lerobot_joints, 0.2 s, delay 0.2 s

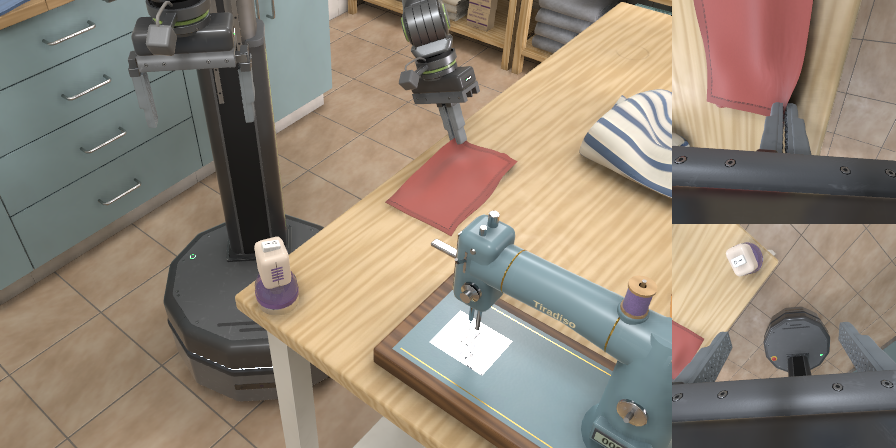R joints 59 -20 59 -5 -115 27, 598 51 278, 0 0 -100, 0 -100 0, 110. L joints -20 26 108 7 -72 -38, 323 440 25, 28 28 -92, -64 -66 -39, 2. Torso joints 932. Camera 1345 202 752, -74 1 -67, 5 100 -4
{"right_j1.pos": 58.8, "right_j2.pos": -19.9, "right_j3.pos": 59.3, "right_j4.pos": -4.9, "right_j5.pos": -115.4, "right_j6.pos": 26.7, "right_grip.pos": 100, "left_j1.pos": -20.4, "left_j2.pos": 26.3, "left_j3.pos": 108.3, "left_j4.pos": 7.5, "left_j5.pos": -71.5, "left_j6.pos": -38.0, "left_grip.pos": 2, "t1.pos": 931.6}

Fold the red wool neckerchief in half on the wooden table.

{"right_j1.pos": 59.0, "right_j2.pos": -19.9, "right_j3.pos": 58.8, "right_j4.pos": -4.8, "right_j5.pos": -115.1, "right_j6.pos": 26.9, "right_grip.pos": 100, "left_j1.pos": -22.5, "left_j2.pos": 22.8, "left_j3.pos": 108.8, "left_j4.pos": 0.1, "left_j5.pos": -67.2, "left_j6.pos": -37.5, "left_grip.pos": 24, "t1.pos": 931.6}
